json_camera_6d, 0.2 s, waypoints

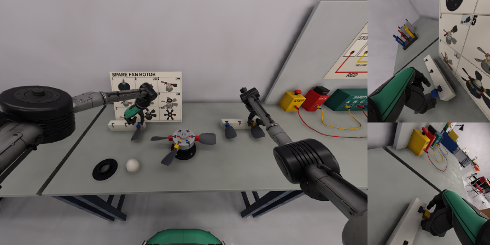R 403 10 701, 0 73 68, 100 -1 1, 18, tips 15 24 124, 15 70 126, 6 43 74, -10 41 65, -21 39 59. L -257 1 675, 0 73 68, 100 -1 1, 19, tips 15 -23 124, 15 -71 126, 6 -44 74, -10 -40 66, -21 -39 60. Base. Head 0 39. Camera 538, 0 -73 -68
{"right": {"position": [0.403, 0.010, 0.701], "rotation": [-0.015, -0.682, 0.731, 1.000, -0.012, 0.010], "gripper": 0.018, "thumb": [0.015, 0.024, 0.124], "index": [0.015, 0.070, 0.126], "middle": [0.006, 0.043, 0.074], "ring": [-0.010, 0.041, 0.065], "little": [-0.021, 0.039, 0.059]}, "left": {"position": [-0.257, 0.001, 0.675], "rotation": [-0.014, -0.685, 0.729, 1.000, -0.012, 0.008], "gripper": 0.019, "thumb": [0.015, -0.023, 0.124], "index": [0.015, -0.071, 0.126], "middle": [0.006, -0.044, 0.074], "ring": [-0.010, -0.040, 0.066], "little": [-0.021, -0.039, 0.060]}, "base": [0.000, 0.000, 0.000], "head": [0.001, 0.681]}

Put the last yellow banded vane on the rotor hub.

{"right": {"position": [0.403, 0.010, 0.701], "rotation": [-0.015, -0.682, 0.732, 1.000, -0.012, 0.009], "gripper": 0.011, "thumb": [0.015, 0.028, 0.124], "index": [0.015, 0.065, 0.126], "middle": [0.006, 0.043, 0.074], "ring": [-0.010, 0.041, 0.066], "little": [-0.021, 0.039, 0.060]}, "left": {"position": [-0.257, 0.001, 0.675], "rotation": [-0.014, -0.685, 0.729, 1.000, -0.012, 0.008], "gripper": 0.020, "thumb": [0.015, -0.023, 0.125], "index": [0.015, -0.071, 0.126], "middle": [0.007, -0.044, 0.074], "ring": [-0.010, -0.040, 0.066], "little": [-0.021, -0.039, 0.060]}, "base": [0.000, 0.000, 0.000], "head": [0.001, 0.681]}
